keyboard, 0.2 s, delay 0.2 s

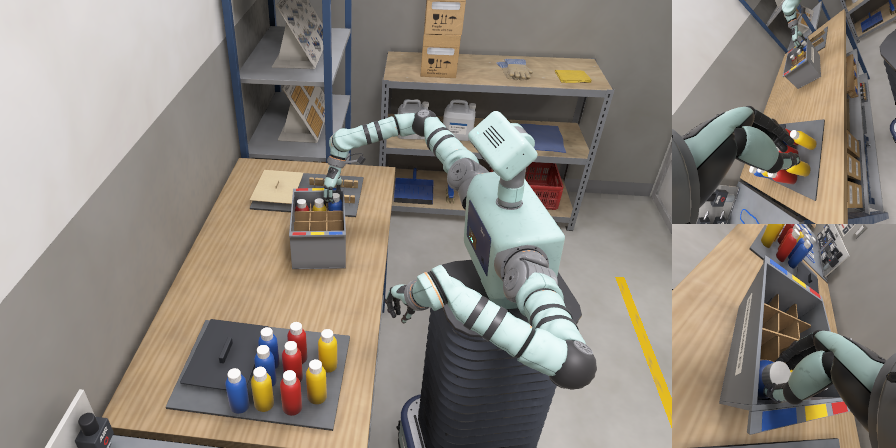R -19 1151 1699, 8 99 11, -56 14 -82, 25, tips 13 17 105, 18 55 106, 4 53 106. L 138 966 942, -5 100 3, 60 6 -80, 12, tips 12 -27 105, 17 -52 105, 4 -51 106. Base. Camera 1307, -1 60 80, 100 1 0

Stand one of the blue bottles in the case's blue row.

R> f5 x15 L> x1
